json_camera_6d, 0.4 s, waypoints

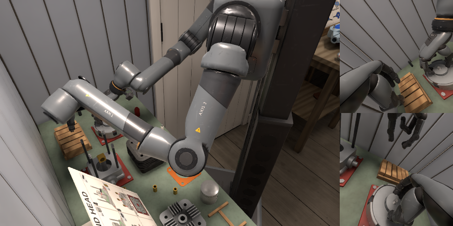R -251 27 1005, 1 76 65, -98 15 -15, 39, tips 16 18 124, 26 75 125, 6 72 125, -14 43 56. L -344 36 849, -8 65 76, 56 66 -50, 30, tips 17 -24 123, 26 -70 125, 6 -70 124, -13 -40 67. Base. Camera 743, -2 -75 -66
{"right": {"position": [-0.251, 0.027, 1.005], "rotation": [0.210, 0.636, -0.742, -0.978, 0.147, -0.150], "gripper": 0.039, "thumb": [0.016, 0.018, 0.124], "index": [0.026, 0.075, 0.125], "middle": [0.006, 0.072, 0.125], "ring": [-0.014, 0.043, 0.056]}, "left": {"position": [-0.344, 0.036, 0.849], "rotation": [0.824, -0.385, 0.416, 0.561, 0.657, -0.504], "gripper": 0.030, "thumb": [0.017, -0.024, 0.123], "index": [0.026, -0.070, 0.125], "middle": [0.006, -0.070, 0.124], "ring": [-0.013, -0.040, 0.067]}, "base": [0.000, 0.000, 0.000]}

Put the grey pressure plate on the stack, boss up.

{"right": {"position": [-0.251, 0.027, 1.005], "rotation": [0.210, 0.636, -0.743, -0.978, 0.147, -0.150], "gripper": 0.045, "thumb": [0.016, 0.015, 0.124], "index": [0.026, 0.079, 0.125], "middle": [0.006, 0.076, 0.125], "ring": [-0.013, 0.042, 0.056]}, "left": {"position": [-0.344, 0.036, 0.849], "rotation": [0.824, -0.385, 0.416, 0.561, 0.657, -0.504], "gripper": 0.030, "thumb": [0.017, -0.024, 0.123], "index": [0.025, -0.070, 0.125], "middle": [0.006, -0.070, 0.124], "ring": [-0.014, -0.040, 0.067]}, "base": [0.000, 0.000, 0.000]}
